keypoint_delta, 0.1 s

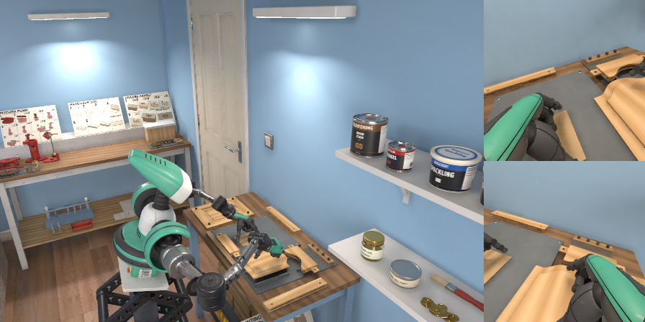R 90 1011 1385, -20 89 40, 89 0 45, 71, tips 15 -12 123, 16 106 124, 6 43 75, -10 40 66, -21 39 60. L 7 1041 1558, 20 90 -40, -89 0 -45, 72, tips 15 13 123, 15 -106 124, 6 -44 74, -10 -40 66, -22 -39 59. Base. Camera 1089, -1 38 93, 100 2 0

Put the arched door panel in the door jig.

R511500468503499507496498501t501500500i500500500m500500500r500500500l500500500 L505502485501498497501499497t500500500i500500500m500500500r500500500l500500500 B500500500
